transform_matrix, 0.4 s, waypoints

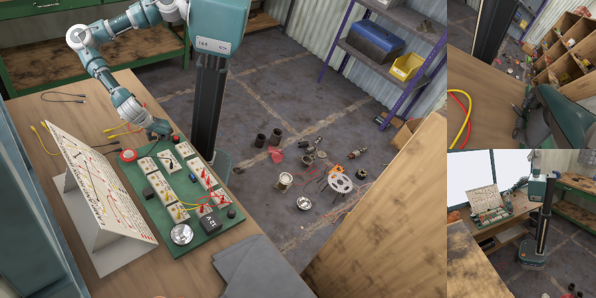R 332 -118 792, 0 0 -100, -55 84 0, 10, tips 17 29 107, 18 65 108, 6 43 74, -10 40 66, -21 39 60. Base. Camera 1211 182 1791, -67 -3 -74, -19 97 14
matrix: -0.835 -0.550 0.000 0.332 -0.550 0.835 0.001 -0.118 -0.001 0.001 -1.000 0.792; gripper: 0.010; thumb: 0.017 0.029 0.107; index: 0.018 0.065 0.108; middle: 0.006 0.043 0.074; ring: -0.010 0.040 0.066; little: -0.021 0.039 0.060
base: 0.000 0.000 0.000

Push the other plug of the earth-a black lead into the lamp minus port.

matrix: -0.836 -0.549 -0.001 0.328 -0.549 0.836 0.000 -0.117 0.000 0.001 -1.000 0.791; middle: 0.006 0.044 0.074; ring: -0.010 0.040 0.065
